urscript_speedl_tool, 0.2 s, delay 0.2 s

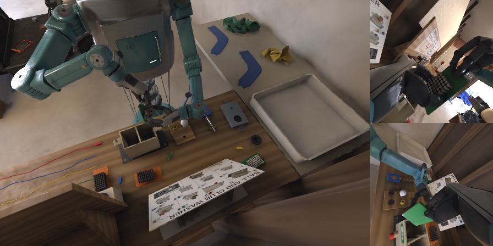R -173 566 446, 0 100 -1, 93 0 -38, 0, tips 15 38 124, 21 52 125, 4 53 124. L -156 640 438, -93 0 36, 36 0 93, 43, tips 16 -16 125, 21 -74 125, 5 -74 126. Base. Camera 863, 0 86 51, 100 0 0

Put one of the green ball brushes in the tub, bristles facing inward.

speedl(in_tool([0.000, 0.000, 0.000, 0.00, 0.00, 0.00]), a=5) # right
rq_move(255) # right
set_thumb([0.000, 0.000, 0.000]) # right
set_index([0.000, 0.000, 0.000]) # right
set_middle([0.000, 0.000, 0.000]) # right
speedl(in_tool([0.005, 0.000, -0.006, 0.00, 0.00, 0.00]), a=5) # left
rq_move(125) # left
set_thumb([-0.001, 0.012, 0.000]) # left
set_index([0.000, -0.005, 0.000]) # left
set_middle([0.000, -0.011, 0.001]) # left
set_base([0.000, 0.000, 0.00])
